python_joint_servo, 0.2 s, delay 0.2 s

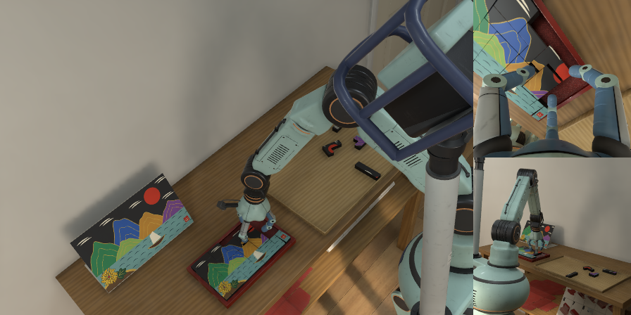R joints -29 33 107 0 24 99, 434 272 51, 12 14 -98, 35 -93 -9, 63, tips 0 -39 147, 34 20 147, -35 20 147. Torso joints 278. Base. Camera -226 748 1221, 56 -40 -73, -69 -71 -13
arm.servo_j([-0.508, 0.579, 1.862, -0.003, 0.412, 1.722])
arm.gripper.move(0.063)
arm.move_thumb(0.000, -0.039, 0.147)
arm.move_index(0.034, 0.020, 0.147)
arm.move_middle(-0.035, 0.020, 0.147)
torso.move(0.278)
base.move(0.000, 0.000, 0.000)

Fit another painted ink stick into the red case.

arm.servo_j([-0.512, 0.635, 1.718, 0.034, 0.616, 1.701])
arm.move_index(0.035, 0.020, 0.147)
